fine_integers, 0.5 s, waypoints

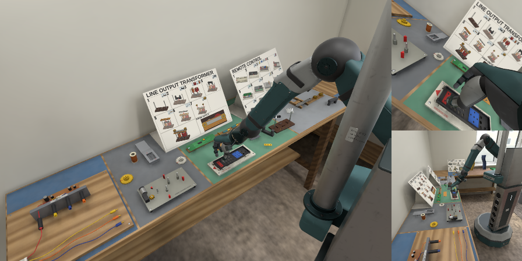R 71 595 62, -14 4 -99, 24 97 0, 14, tips 15 26 125, 15 67 125, 6 43 74. Base. Camera -524 147 785, 57 55 -61, 66 -75 -6
7094,59465,6240,-3630,-29776,-303,1410,1522,2628,12461,1519,6728,12544,589,4348,7398,0,0,0

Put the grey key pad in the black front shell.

6268,60815,8490,-5074,-28558,-1008,2884,1522,1628,12461,1519,7728,12544,578,4346,7407,-17,0,-1
